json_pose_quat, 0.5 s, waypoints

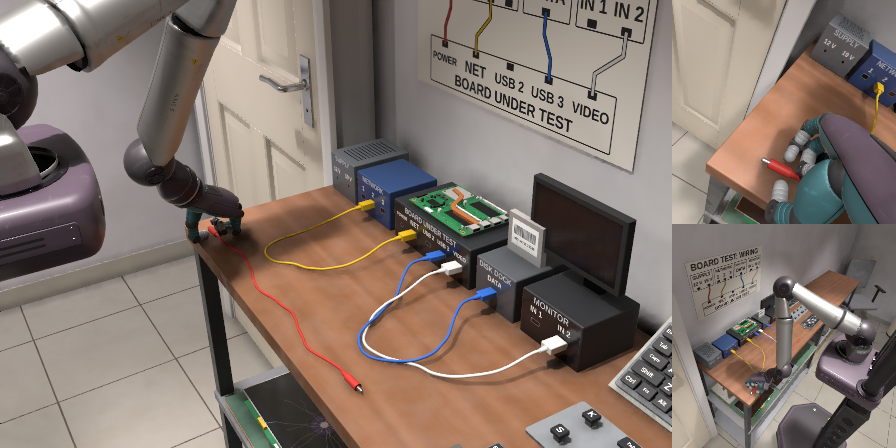R 373 277 -3, -3 21 -98, 99 12 0, 11, tips 18 28 106, 18 66 108, 6 43 74, -10 41 66, -21 39 60. Base. Camera 45 -872 637, 39 79 -47, 88 -47 -5
{"arm": {"position": [0.373, 0.277, -0.003], "rotation": [0.081, -0.661, -0.743, -0.071], "gripper": 0.011, "thumb": [0.018, 0.028, 0.106], "index": [0.018, 0.066, 0.108], "middle": [0.006, 0.043, 0.074], "ring": [-0.010, 0.041, 0.066], "little": [-0.021, 0.039, 0.060]}, "base": [0.000, 0.000, 0.000]}

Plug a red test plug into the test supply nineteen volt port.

{"arm": {"position": [0.372, 0.277, -0.005], "gripper": 0.004, "thumb": [0.018, 0.033, 0.106], "index": [0.019, 0.060, 0.108], "ring": [-0.010, 0.041, 0.065], "little": [-0.021, 0.039, 0.059]}}
